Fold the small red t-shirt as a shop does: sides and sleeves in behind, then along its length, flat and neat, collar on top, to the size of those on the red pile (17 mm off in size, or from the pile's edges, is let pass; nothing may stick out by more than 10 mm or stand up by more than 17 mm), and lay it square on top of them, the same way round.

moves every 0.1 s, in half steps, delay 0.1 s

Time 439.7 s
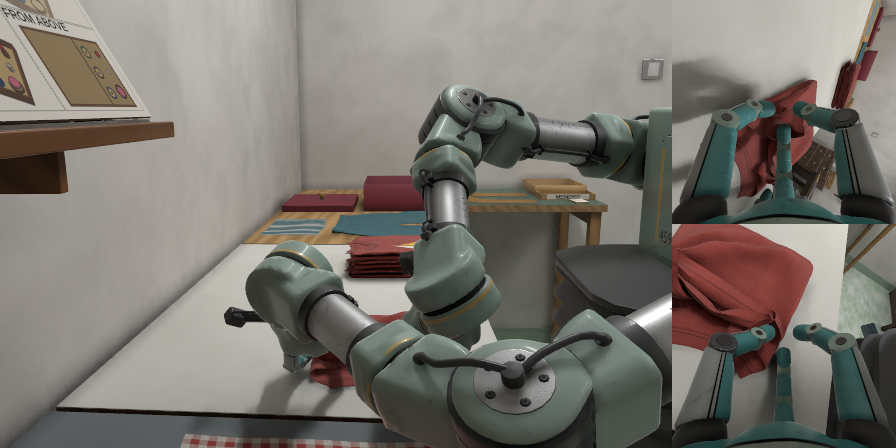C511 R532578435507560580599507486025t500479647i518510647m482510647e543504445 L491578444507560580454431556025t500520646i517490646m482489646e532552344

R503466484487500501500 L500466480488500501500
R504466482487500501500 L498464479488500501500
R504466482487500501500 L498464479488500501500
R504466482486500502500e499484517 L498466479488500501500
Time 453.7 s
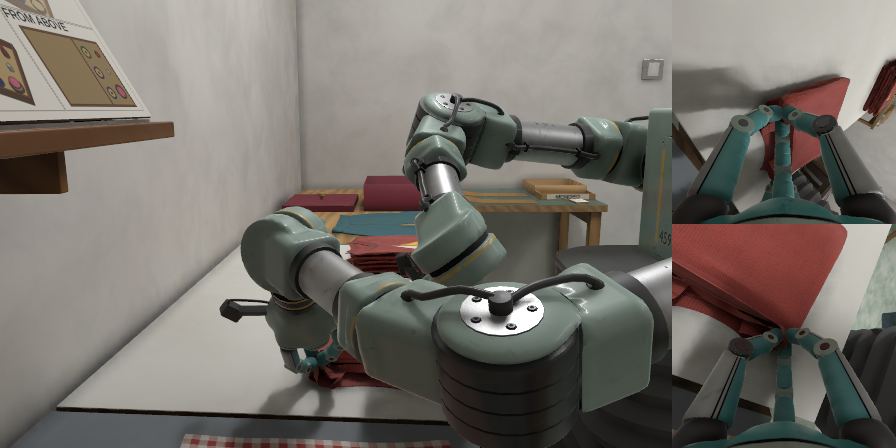C511 R531581430501579562600503494003t500491649i508506649m493505649e540506457 L491580434508579561456448573000t500506648i507495648m493493648e529541343

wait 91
R501498503 L504498502503500499500
R501500503502500501500 L505500502505502498500
R500502504504498502500 L506502501508502497500
R500502504505498502500 L508504501508502497500
R500502504505498502500 L508504501511502496500
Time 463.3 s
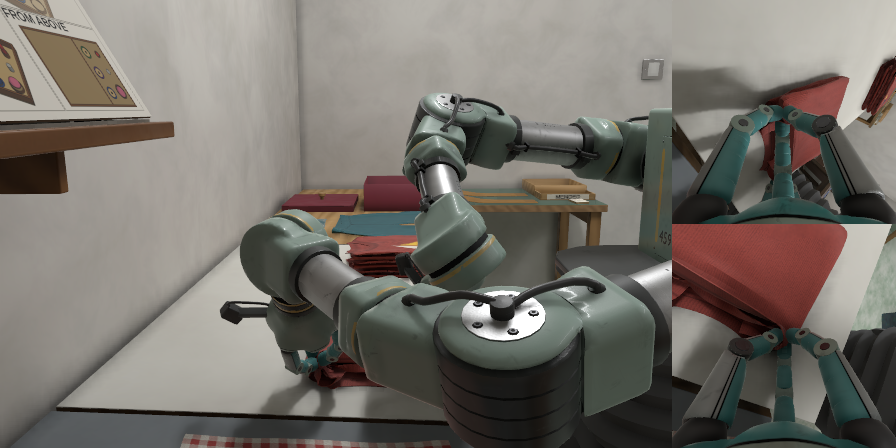C511 R531582430501578562600503494003t500491649i508506649m493505649e540506456 L491580434510577563456446572000t500506648i507495648m493493648e530542342

R501502503505498502500 L508504501511502496500
R501502503505498502500 L508504501511502496500
R501502503505498502500 L508502501508502497500
L506502501505502498500
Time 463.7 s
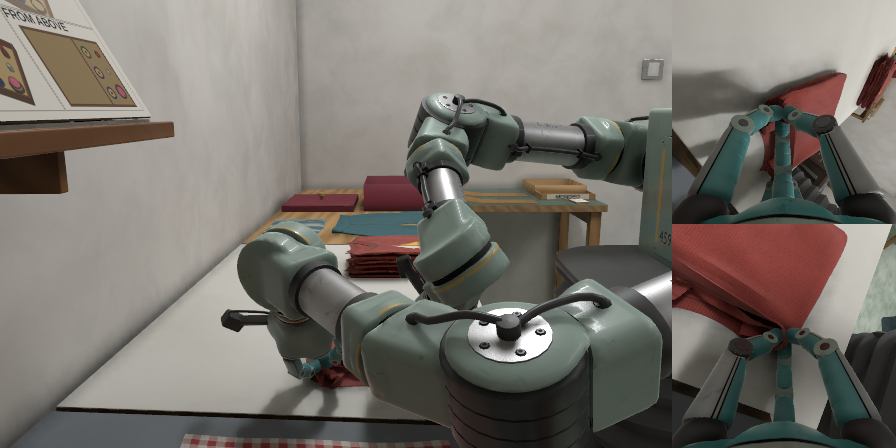C511 R530582430499576564600505495003t500491649i508506649m493505649e540506455 L492581434512574567456444570000t500506648i507495648m493493648e530544342

R501500503
hold
hold
hold
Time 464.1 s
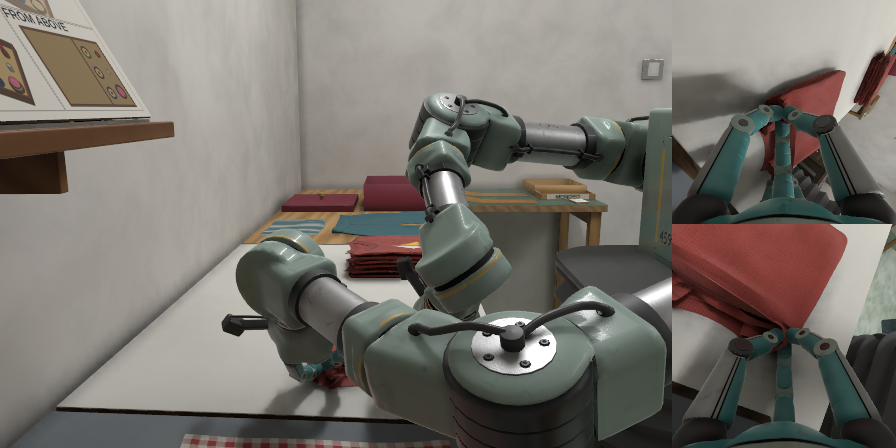C511 R530582430499575566600505496003t500491649i508506649m493505649e540506454 L492582434513572568456442569000t500506648i507495648m493493648e531546341

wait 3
Rt500525484i471483476m530482475 Lt500477485i473517478m526517479
Rt500512491i484490487m516490487 L503496503t500490492i486509488m513510489
Rt500497497i500499496m499500496 Lt500505498i502500497m498501497
Rt500492498i506503498m493504498 Lt500510499i508497499m492498499
Rt500492500i507504499m492504499 L502496501t500511500i508496499m491498500
R502496501t500493500i507504500m492504500
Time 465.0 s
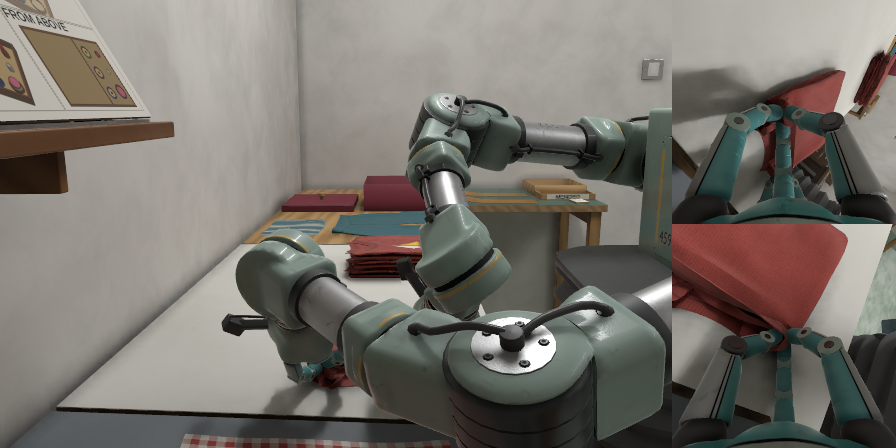C511 R530583430499575566600505496007t500488646i510506646m491505646e540506454 L492582435513572568456442569005t500511646i509495646m491494645e531546341

R502494496498500499500t500498500i503502500m497502500 L501494494t500503500i503498500m497499500
R500490489494500499500 L501490487496500500500m500499500
R501486483489500500500i499499500m501500500 L499486478493500501500t500499500m501500500
R501482478487500501500t500505498i493496497m506496497 L499484473490500502500t500496498i495503498m505503498
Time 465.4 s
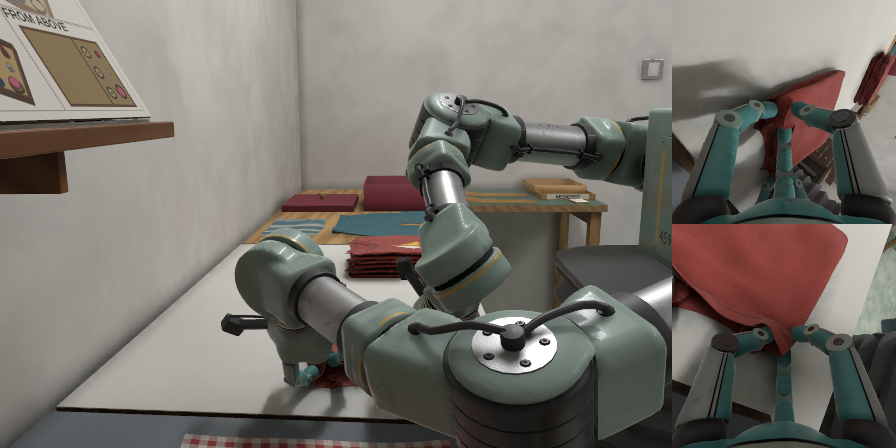C511 R530582429499576565600505496020t500482646i516509646m485509646e540506454 L492581433513572568456443569020t500518646i515491646m485491646e531544340

R502480477484500502500t500509496i488493494m512493494 L498482471488498501500t500492497i491505496m510505496
R500478476481500503500t500510495i487493493m512493493 L499478473487500501500t500491496i490506494m511506494
R502476477481500503500t500506497i493496496m507496496 L500476476484500502500t500503502i503498502m497498502
R501472478479500502500t500501500i497499499m503499499 L499474478482500501500t500506503m493496504
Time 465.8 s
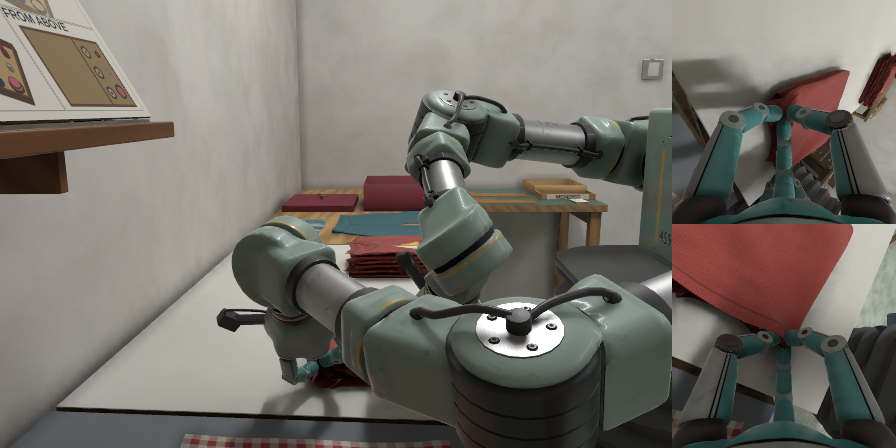C511 R530580426499581559600505496003t500489643i508504643m492504643e540505455 L492579429512576564456446572003t500511644i508495643m493496643e530542339

R502472481479500502500t500499501i499500500m501500500 L498472479482500501500t500507503i508495504m491495504
R501470483479500502500i500501501m500501501 L499474482482500501500t500502501i503498502m496498502
R504472486481500503500t500498501i501502501m499502501 L499474487484500502500m499499500
R502474490484500502500t500498502i502502502m498502502 L500476491484500502500
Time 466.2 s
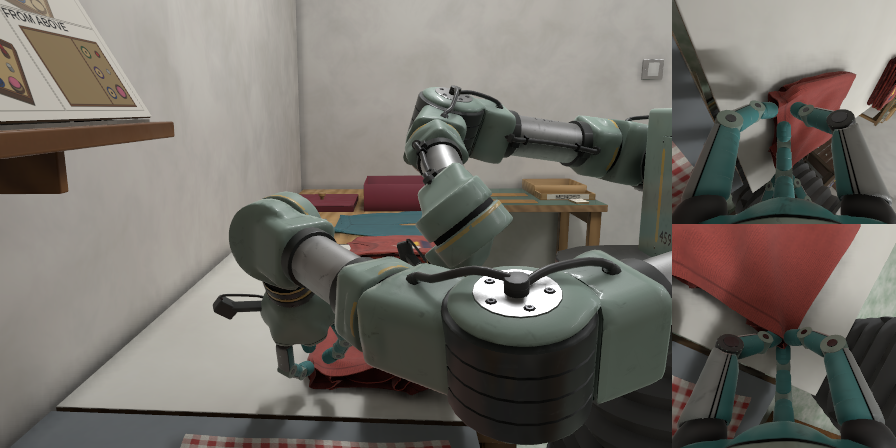C511 R530576422498586550600505495004t500489644i509504643m491504643e540503459 L491576426512581557456453576019t500517647i515491646m485491647e529536338

R502476495484500502500t500498502 L501478494486500502500
R503480497487500501500t500498501i502502501m498501501 L499480497488500501500
R503486499i501501501m499501501
Rt500497501i504503502m496502502
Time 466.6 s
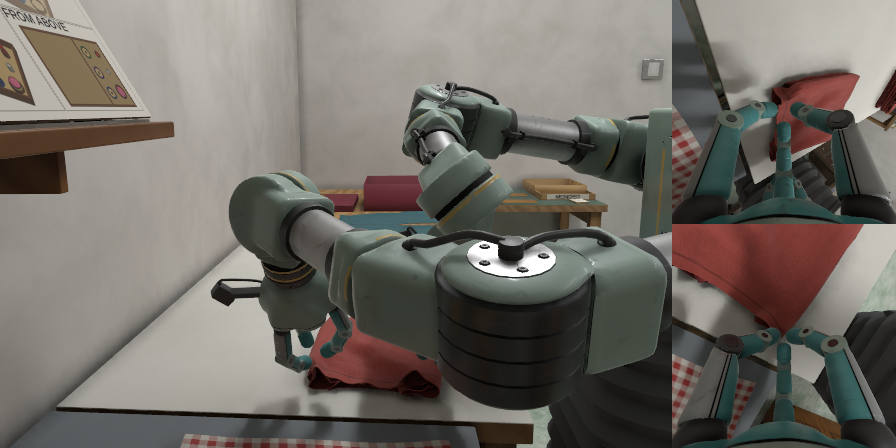C511 R530573420497591542600506495010t500486646i511506645m489506645e539502464 L491573424511586550456459580018t500517647i515491647m486491646e528530340

Rt500497501i504502501
hold
hold
hold
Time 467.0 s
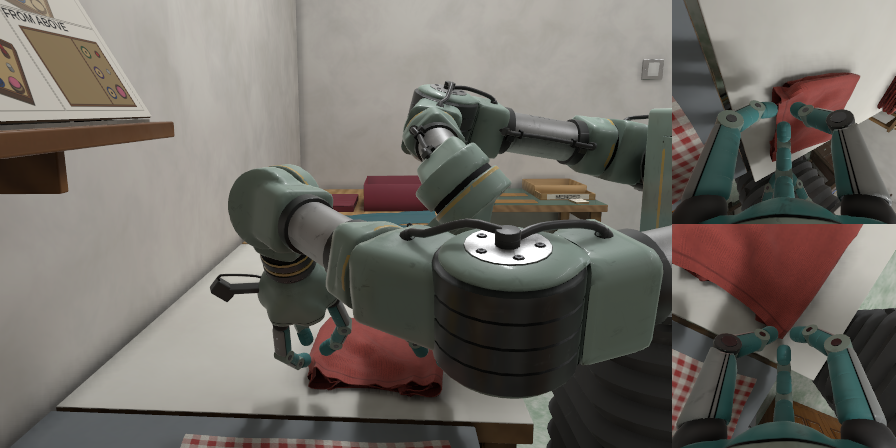C511 R530572420497591541600506494017t500483647i515508646m486508647e539502464 L490572424511586550456459580018t500517647i515491647m486491646e528530340

B500499500
B501491500
B503476500
B505460500
B506448500
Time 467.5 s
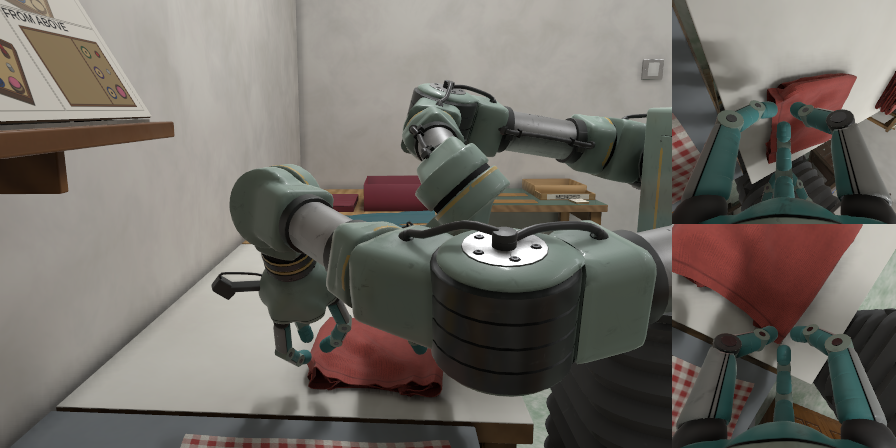C511 R530572424497591542600506495018t500483647i515508646m486508647e539502468 L490572428511586550456459580018t500517647i515491647m486491646e528529344

B506443499
B506446499
L503496493 B505456499
B503472500
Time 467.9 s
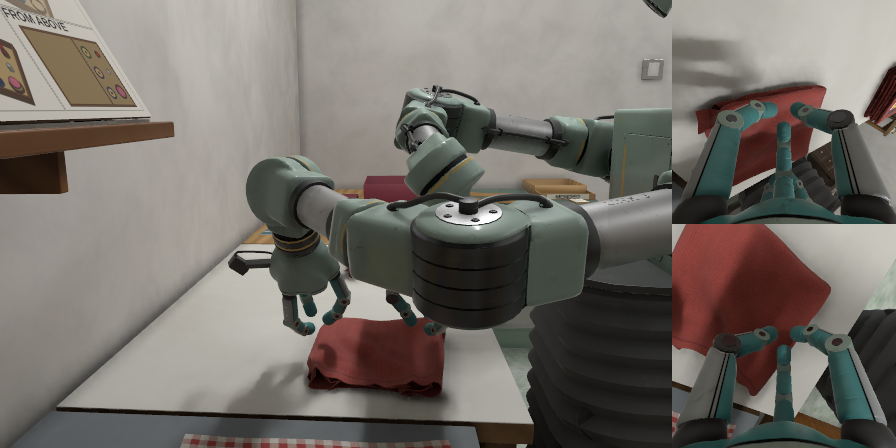C511 R530572449497591540600506494018t500483647i515508646m486508647e540502490 L491572453511587549457460581018t500517647i515491647m486491646e528529366

hold
hold
hold
hold
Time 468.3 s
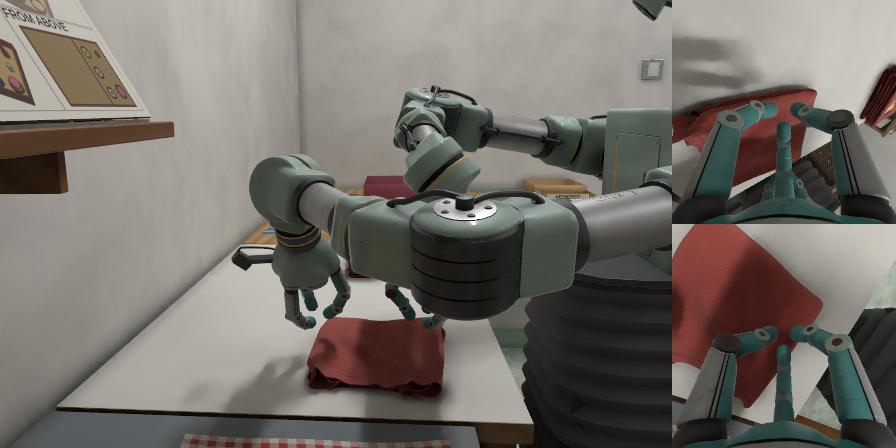C511 R531572452497591541600506494018t500483647i515508646m486508647e540502496 L491572455511586550456459580018t500517647i515491647m486491646e528529372

hold
hold
hold
hold
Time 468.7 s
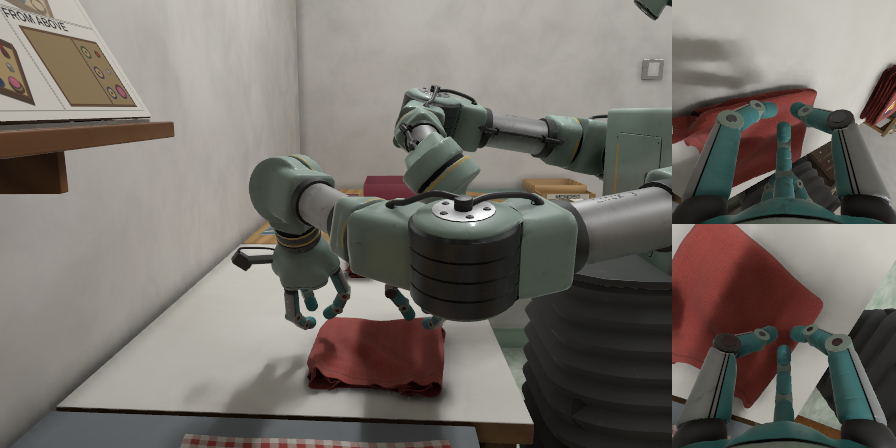C511 R530572453497591541600506494018t500483647i515508646m486508647e540502496 L491572457511586549457460581018t500517647i515491647m486491646e528529372

hold
hold
hold
hold
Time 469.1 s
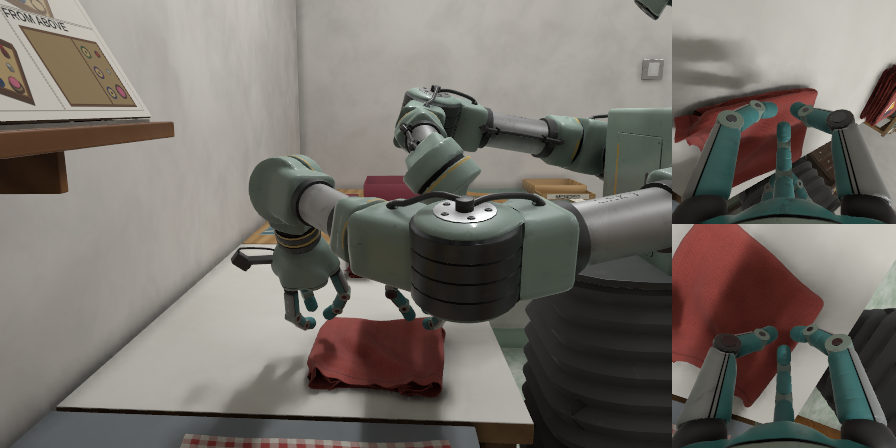C511 R530572452497591541600506494018t500483647i515508646m486508647e540502496 L491572456511586550457459580018t500517647i515491647m486491646e528529372

R504498502499506502500t500494500i506503500m494504500 L503498503498500499500t500506500i505497500m494497500
R504498502497512503500t500492500i507504500m493504500 L503498503497500501500t500508500i507496500m493496500
R505498502496518505500 L503498503496500500500
R505498504495522506500 L503496503494500499500
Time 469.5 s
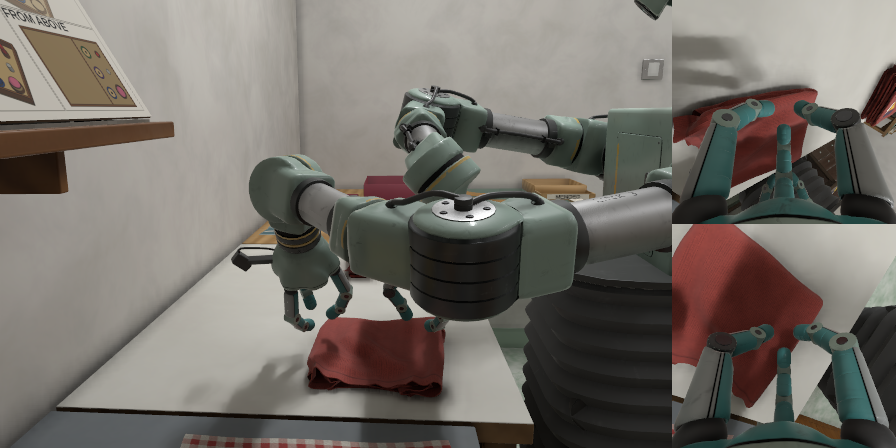C511 R531572452498591540599507490031t500476647i520512646m480511647e540502497 L491572456511587549457460581031t500524647i520488647m480488646e528529373

R506498505494524508500m498501500 L502496505492500499500
R505498504494528508500 L504496506492500499500
R506498505492530508500 L503498508491500500500
R507498503492532508500 L503500508491500500500
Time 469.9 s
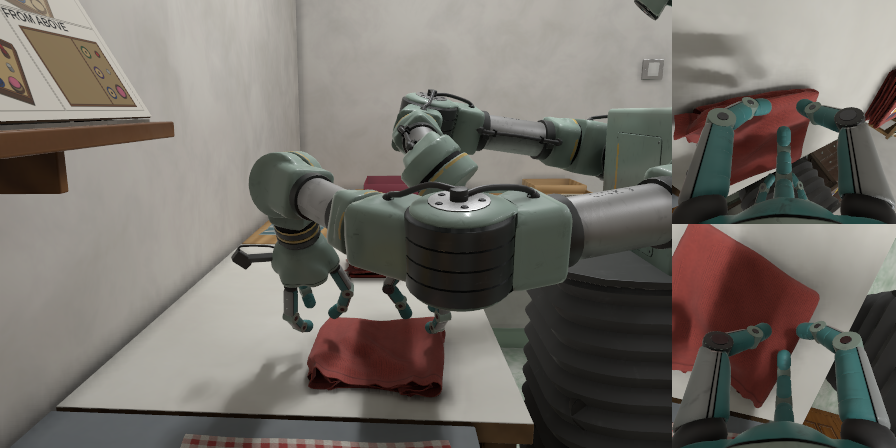C511 R531572453500593538597510476034t500475647i522512646m478512647e539504499 L491572457512588545456464582034t500525647i522487647m479487646e527527375

R507498503491534509500 L503498508491500500500
R506498505491536509500 L503498508489500500500
R506498505491540511500 L503498508489502500500
R508498506491542511500 L505498509489502500500
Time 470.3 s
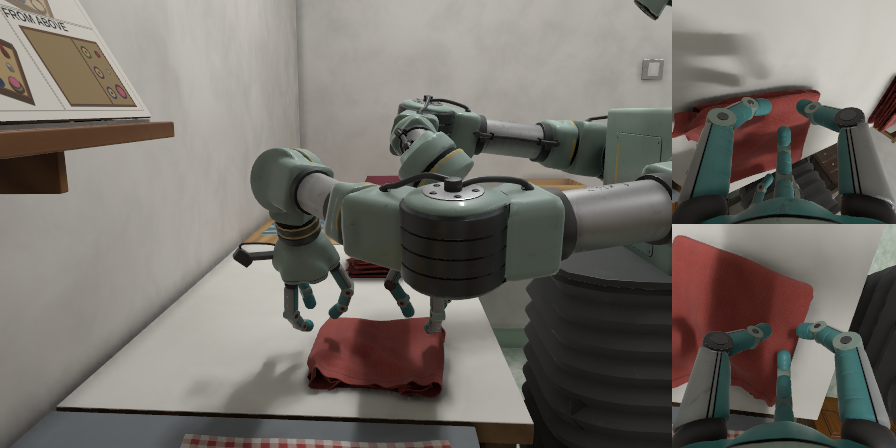C511 R532572453502594533590513458034t500475647i522512646m478512647e538507502 L491573458512591541456468584034t500525647i522487647m479487646e526525378

R508500506491542511500 L504498511489502500500
R508498506491544511500 L505498509487500499500
R511500505490544513500 L502498510487500499500
R509498504490546513500 L502498510487500499500
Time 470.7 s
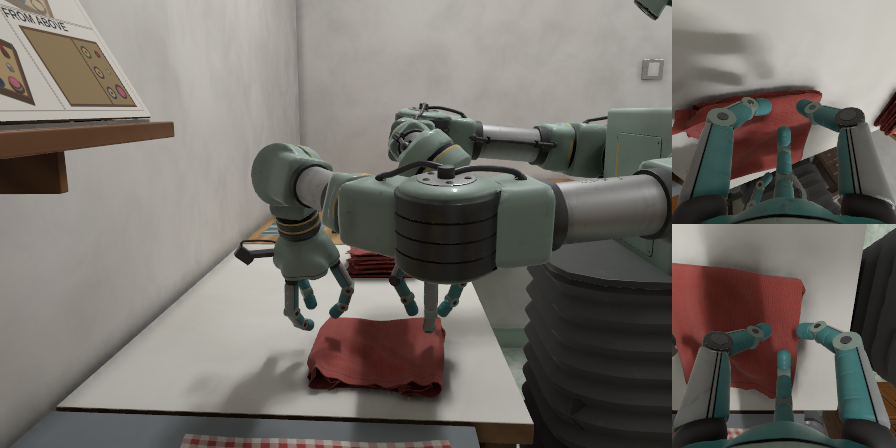C511 R533573453503596528577516438034t500475647i522512646m478512647e538510506 L491573459513593535457473586034t500525647i522487647m479487646e525523381

R508498506490548513500 L504498511487500499500
R509500504488548512500 L504498511487500499500
R510500507488548512500 L504498511487500499500
R511500505487548514500 L504498511487500499500
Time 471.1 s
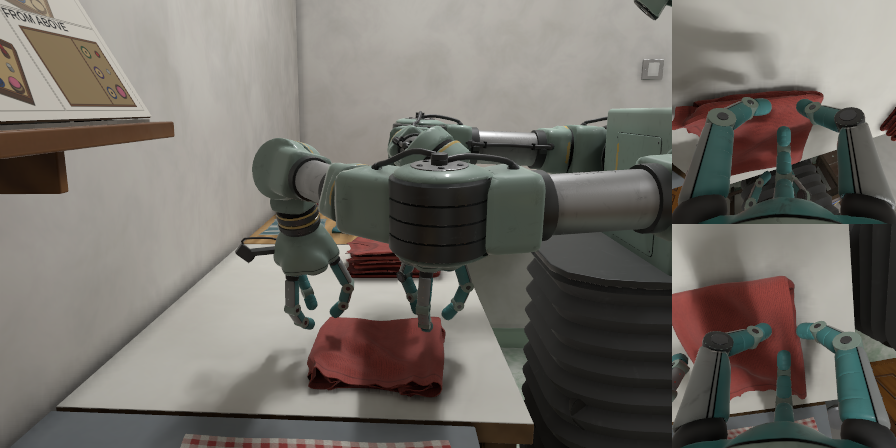C511 R534573454503597522560516422034t500475647i522512646m478512647e538513510 L492573460514594530457479588034t500525647i522487647m479487646e525521385

R510498507489550515500e500540529 L504500511487502499500
R510498507489550515500 L504498511486502498500
R511500505488550512500 L502498510485502500500
R511500505488550512500 L504498511485500500500
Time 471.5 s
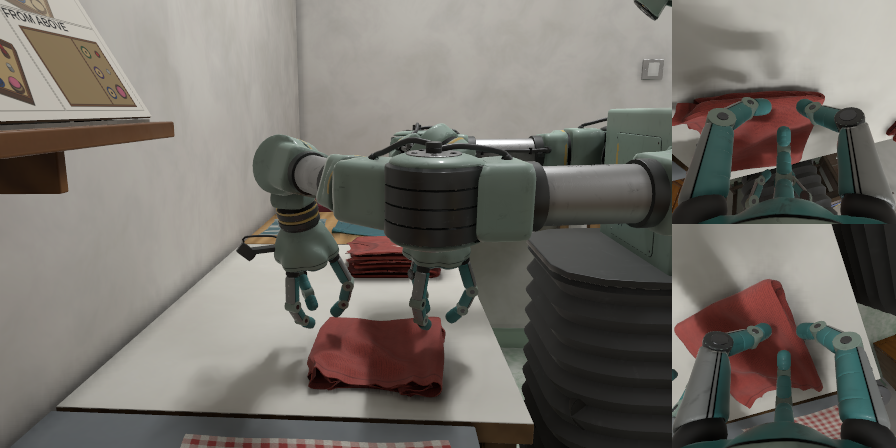C511 R535573454500599515534514407034t500475647i522512646m478512647e538520515 L492573461515596522457486589034t500525647i522487647m479487646e524518391

R509498504488548512500 L505498509487500501500
R511498505490548513500 L505498509487500499500
R509498504490546513500 L503498508487500499500
R509500504490546513500 L503498508487500499500
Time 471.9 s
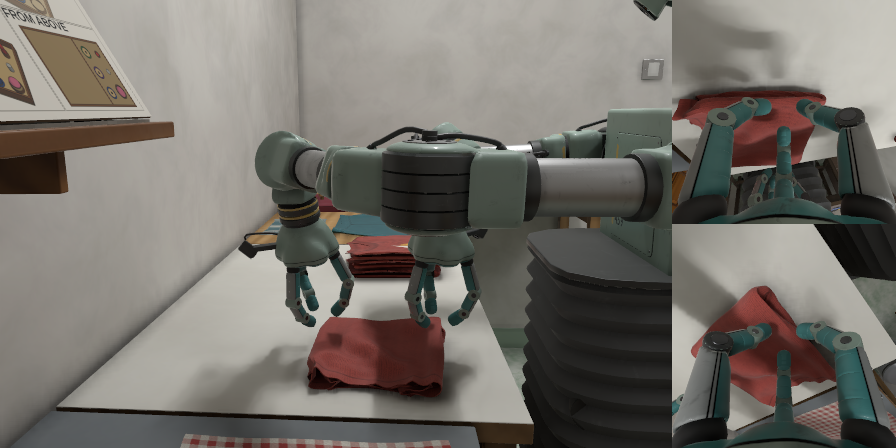C511 R536573455497599510511510401034t500475647i522512646m478512647e538524517 L492573462515598516457492590034t500525647i522487647m479487646e524517394

R509500504490544513500 L502500510489500500500
R509500504491544511500 L505498509489502500500
R509498504491542511500 L505498509489502500500
R509498504491540511500 L504498506489502500500
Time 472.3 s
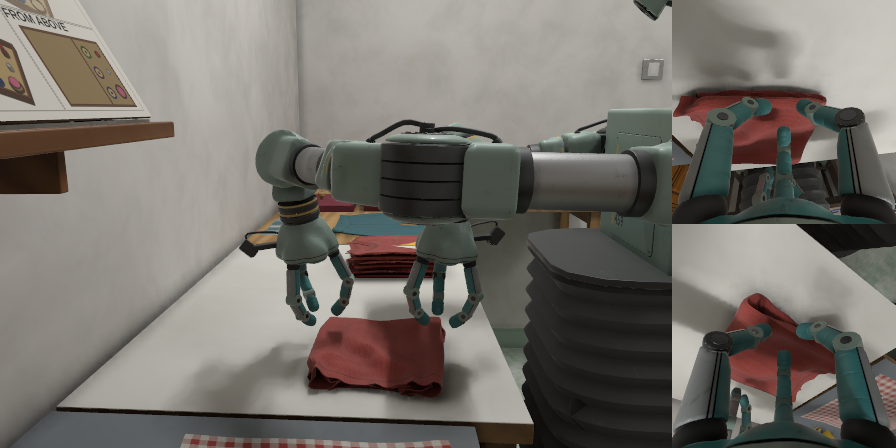C511 R537574455492600506484504401034t500475647i522512646m478512647e539528520 L492574463516598509458498591034t500525647i522487647m479487646e524515400

R509498504491536509500 L503498508489500500500
R510500502491536509500 L501500507489500500500
R508500501491532509500 L504500506492500499500
R508500501492532508500 L504498506492500499500
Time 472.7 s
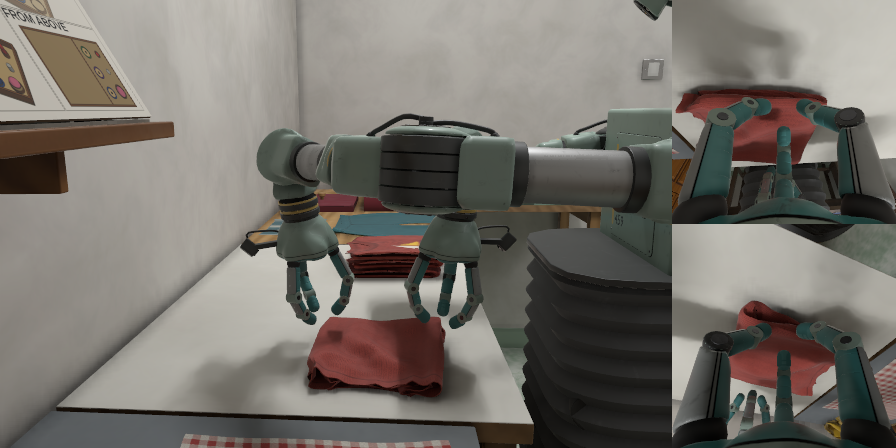C511 R538574456488599503467499406034t500475647i522512646m478512647e539531521 L492574464516599504458503591034t500525647i522487647m479487646e524513404

R508498501494528508500 L505498504494500499500
R506498501495526506500 L504498506494500499500
R506498501495524506500 L503498503494500499500
R505498502495522506500 L503498503494500499500
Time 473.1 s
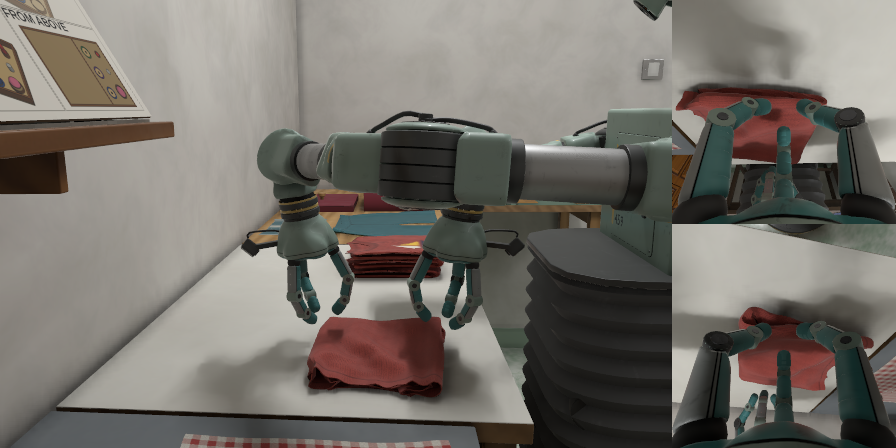C511 R539574456484599502452494412034t500475647i522512646m478512647e540533521 L492574465517598500458507590034t500525647i522487647m479487646e524513408

hold
hold
hold
R503498499
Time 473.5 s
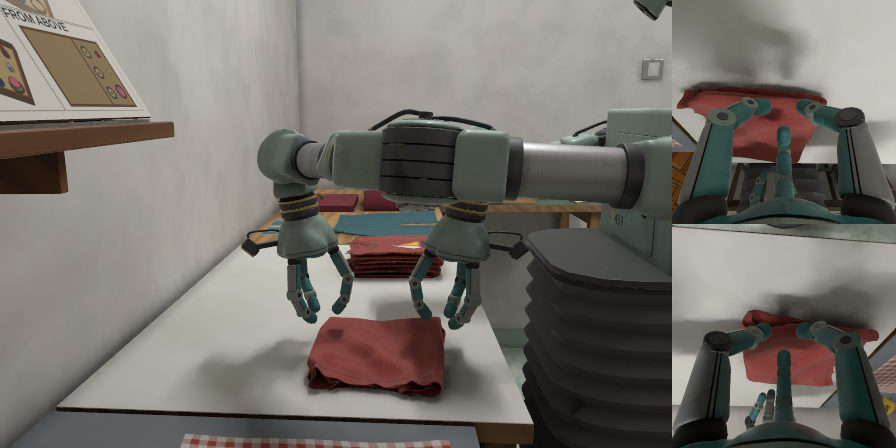C511 R539574456482598501447492416034t500475647i522512646m478512647e540534522 L492574465517598499458509590034t500525647i522487647m479487646e525512410

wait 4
L503498497
hold
hold
hold
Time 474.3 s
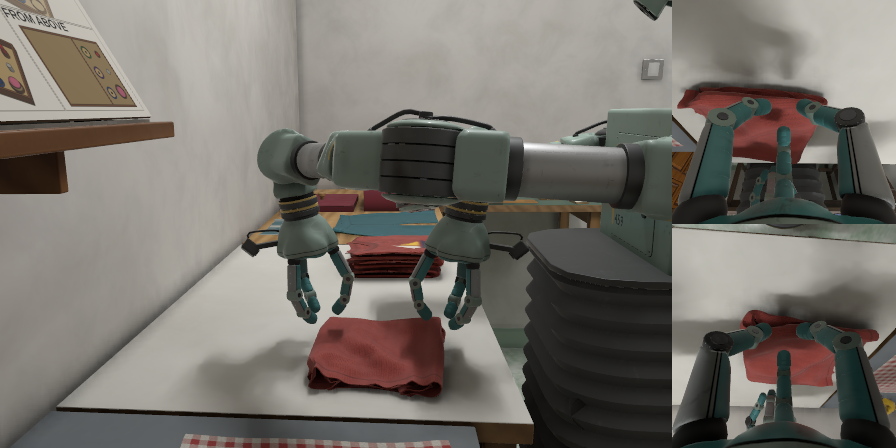C511 R539574456483598501447492416034t500475647i522512646m478512647e540534522 L492574465517598499458509590034t500525647i522487647m479487646e525512410

hold
R503500499 L503500499
R501504498 L500506500
R501510498 L500510500
R501514498 L498516499
R503516499 L500518500
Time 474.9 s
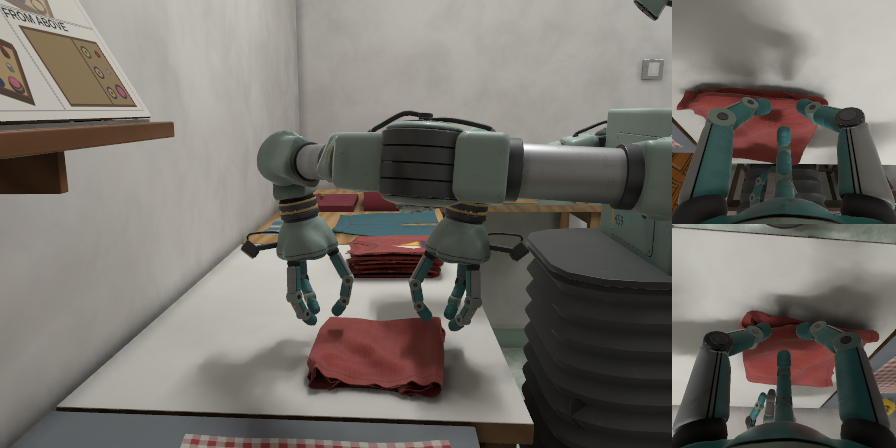C511 R539575456483598501447492416034t500475647i522512646m478512647e540534521 L492575465518598499458509590034t500525647i522487647m479487646e525513410

R503516499 L501520498
R501518498 L503522499
R500518500 L503522499
R498518499 L504522500
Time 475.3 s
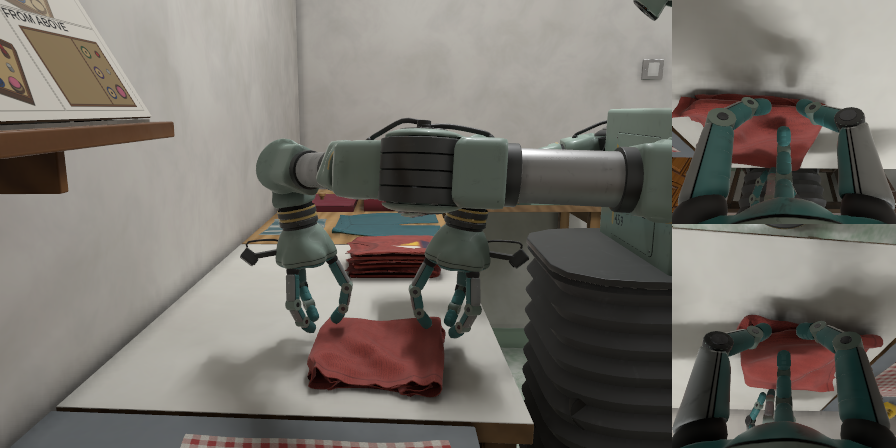C511 R539578456483598501447492416034t500475647i522512646m478512647e540536522 L492578465517598499458509590034t500525647i522487647m479487646e525515410

R500516500 L504520500
R498514499 L507516499
R498510499 L507512499500502500500
L505508498
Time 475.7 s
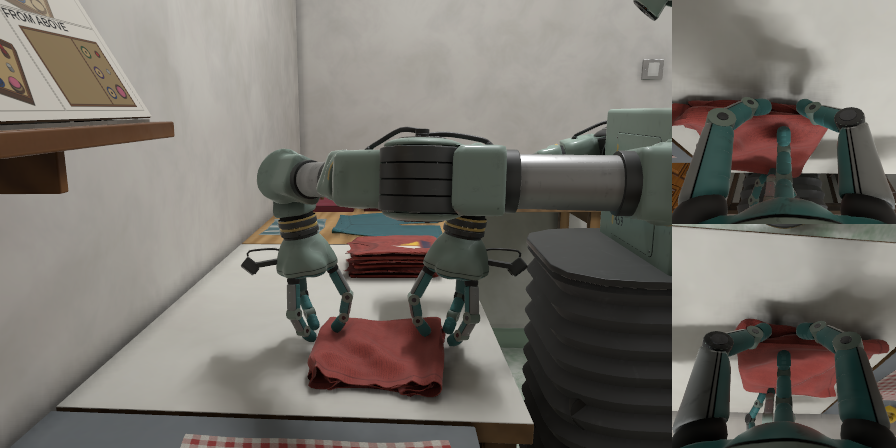C511 R539581456483598501447492416034t500475647i522512646m478512647e541539522 L492582465517598498458509590034t500525647i522487647m479487646e524517410

R500502500
L504500500
R502498501
hold
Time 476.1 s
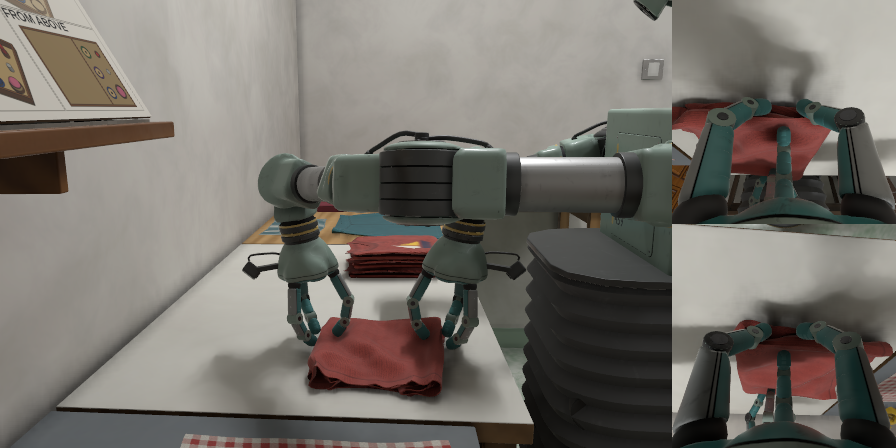C511 R538582456483598501447492416034t500475647i522512646m478512647e541539522 L492583465518598498459509591034t500525647i522487647m479487646e524518410

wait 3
Rt500505500i496498500m505497500 Lt500494500i495503500m504503500
R500498500 L505496498499498502500
R499496502t500505500i496498500 Lt500494499i495503499
R497496501t500505500i496498500m505497500 L507496499t500494500i494503499m504502500
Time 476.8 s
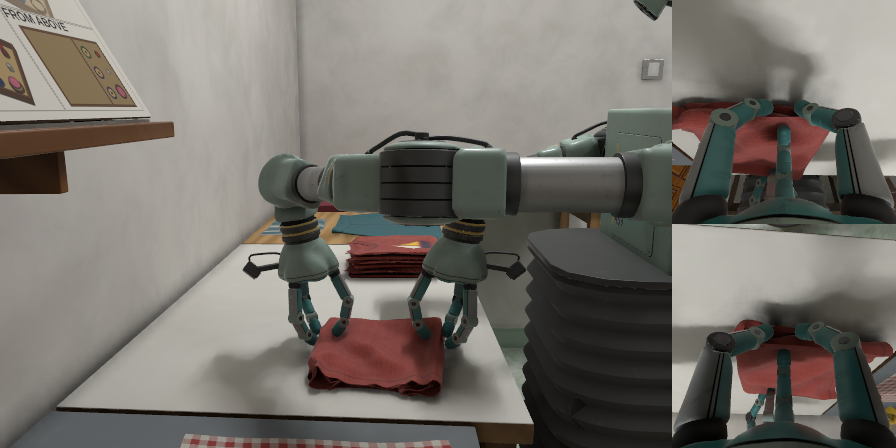C511 R538582456483598501447492416026t500479647i519511646m482510647e541539522 L493583465517598498458509590025t500520647i518489647m482490647e524518409

R497496501t500505500i496498500m505497500 Lt500495500i495503500m504502500
R497498501t500505500i496498500m505497500 L507498499t500495500m504502500
R497498501t500505500i496498500m505497500 L507498499t500495500i496503500m504502500
R497498501t500505500i496497500m505497500 L507498499t500495500i495503500m504503500
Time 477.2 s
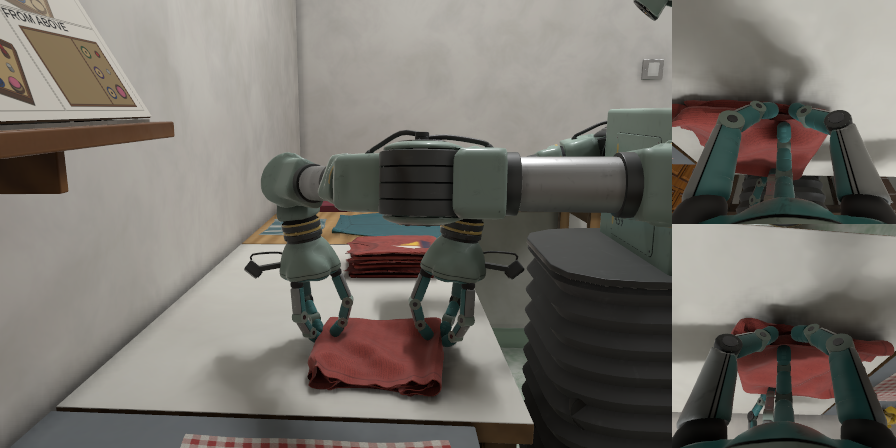C511 R538581456483598501447492416017t500484647i515509647m486508647e541539522 L493583465517599498458509590016t500514647i513492647m485491647e524518409

Rt500505500i496497500m505497500 L507498499t500495500i495503500m505503500
R498496499t500505500i496497500m506497499 L507498499t500495500i495503500m505503500
R498496499t500505500i495498500m506497499 L507498499t500495500i494503500m505503500
R496496500t500506500i495498500m506496499 L507498499t500494499i494503499m506503499
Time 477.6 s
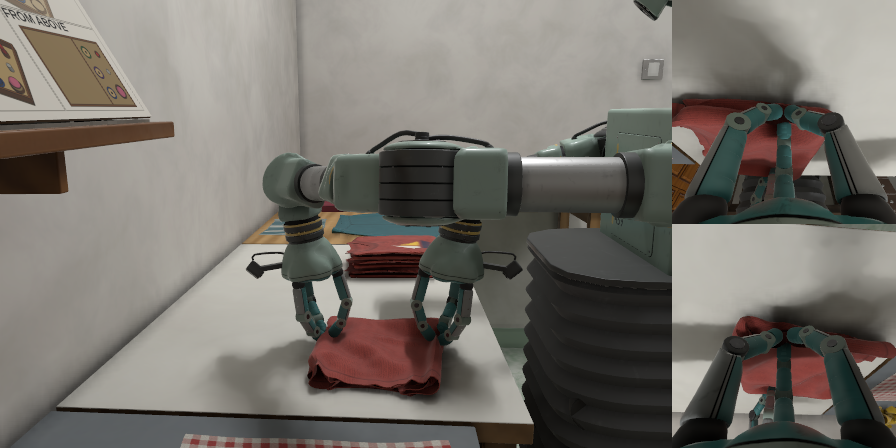C511 R537581456483598501447492416006t500490647i511506647m491505648e541539523 L494583465517599498458509590005t500509647i509495647m489494647e524518408

Rt500507499i495497499m507496498 Lt500494500i493504499m507504499
Ri494496499m503498498 Lt500493499i492504498m504502498
Rt500503498i493496499 Lt500492496i490506494m511506494
Lt500483490i478512485m523513485
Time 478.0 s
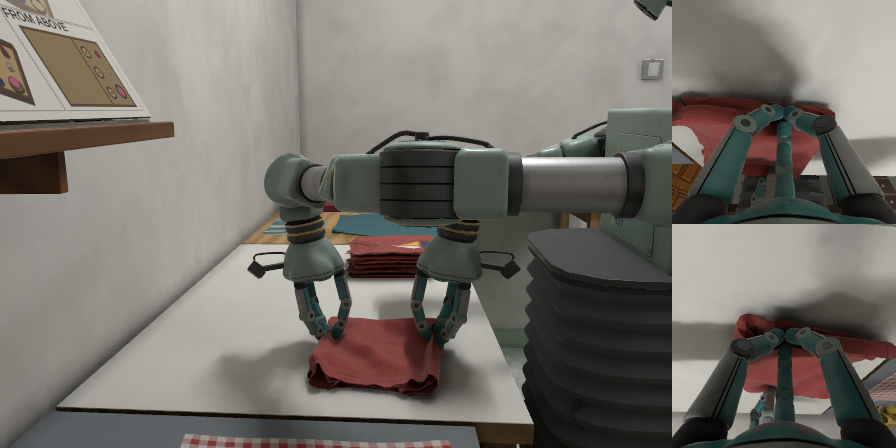C511 R536581456483598501447492416003t500492649i509505648m492506649e541539523 L494583465517599498458509590001t500506649i506497649m489494649e524518408

R503498499i492496498 Lt500476484i470517475m532519476
Rt500512494i487493491m515491491 Lt500474483i468518473m534519474
Rt500520489i478488482m525485482
Rt500526484i471484474m533481474
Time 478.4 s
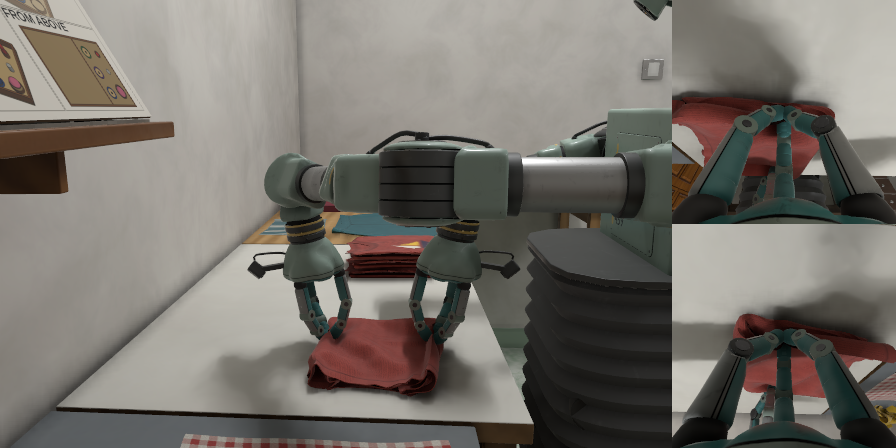C511 R536581456483598501447492416001t500493648i505503648m490506649e541539523 L494583465517599498458509590000t500505648i506497648m490494648e524518408

hold
Ri472484475
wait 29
R502496501 L504494502502500501500
R503492503500502500500 L504492502
R504490506 L504488502503502499500
R503488508 L503486503
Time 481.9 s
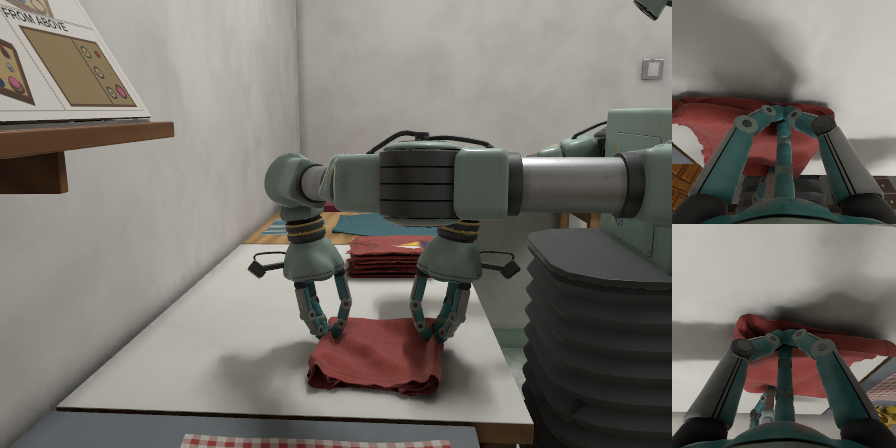C511 R536581456483598501446492416000t500494647i505503648m491507648e541538523 L494583465517599499458508590000t500505648i506497648m490495648e524517408

R502488510 L503486503
R502488510 L504486506500500500500
R503490512 L504488506
R503494512 L503490508
